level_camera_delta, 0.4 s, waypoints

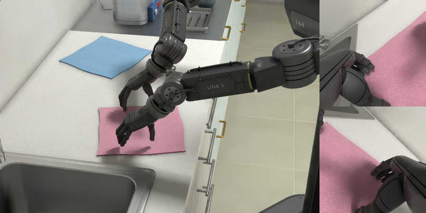R -85 855 1324, -4 99 -13, -100 -4 -7, 66, tips 13 0 105, 18 78 105, 3 79 105, -10 79 102, -24 79 90. L -82 851 1165, -4 99 12, 100 3 5, 66, tips 13 0 105, 18 -78 105, 3 -78 105, -10 -80 102, -23 -80 90. Camera 886, -1 54 84, 100 2 0

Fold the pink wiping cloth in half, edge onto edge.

R496504508500503499501t501500500i500500500m500499500r500500500l500500500 L498507507500500500501t500500500i500500500m500500500r500500500l500500500
